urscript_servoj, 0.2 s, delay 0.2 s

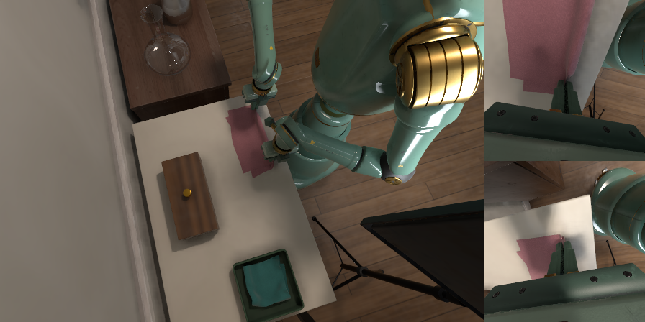R joints 68 -1 -123 85 -143 67 -21, 318 37 846, 13 4 -99, -94 -32 -14, 3. L joints -20 16 -14 118 36 -104 -20, 248 240 845, 13 5 -99, -94 -30 -14, 3. Torso joints 477. Base. Camera 351 517 1738, 1 -28 -96, -100 -4 0
servoj([1.1832, -0.0219, -2.1549, 1.4817, -2.5010, 1.1742, -0.3694]) # right
rq_move(249) # right
servoj([-0.3477, 0.2779, -0.2410, 2.0606, 0.6366, -1.8211, -0.3461]) # left
rq_move(249) # left
set_torso([0.477])
set_base([0.000, 0.000, 0.0000])

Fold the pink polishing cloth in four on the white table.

servoj([1.2406, -0.0057, -2.1425, 1.5575, -2.5024, 1.2119, -0.3533]) # right
servoj([-0.3529, 0.2640, -0.2212, 2.1401, 0.6674, -1.9040, -0.3229]) # left
rq_move(246) # left
set_base([0.000, 0.000, 0.0001])
